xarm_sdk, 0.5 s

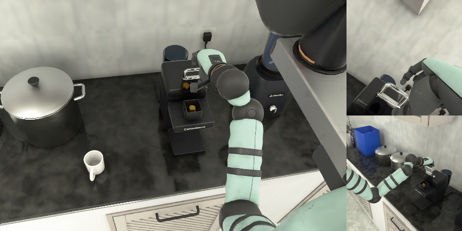R 659 -71 378, 42 1 -91, 91 0 42, 31, tips 15 14 124, 23 78 126, 5 44 74, -11 40 66, -27 38 59. Camera 27 184 1026, 58 -17 -80, -20 -98 7
arm.set_servo_cartesian([658.8, -70.6, 377.6, 155.1, -0.3, 90.2])
arm.set_gripper_position(278)
arm.move_thumb(15.0, 14.5, 124.2)
arm.move_index(23.3, 78.3, 125.7)
arm.move_middle(5.0, 43.5, 73.9)
arm.move_ring(-11.3, 39.7, 65.9)
arm.move_little(-27.1, 37.7, 59.3)

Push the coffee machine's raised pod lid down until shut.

arm.set_servo_cartesian([615.8, -70.6, 338.3, 145.8, -0.1, 90.3])
arm.set_gripper_position(280)
arm.move_thumb(15.1, 14.3, 124.2)
arm.move_index(23.0, 78.1, 125.7)
arm.move_middle(5.0, 43.6, 73.5)
arm.move_ring(-11.5, 39.7, 65.5)
arm.move_little(-27.3, 37.5, 59.3)
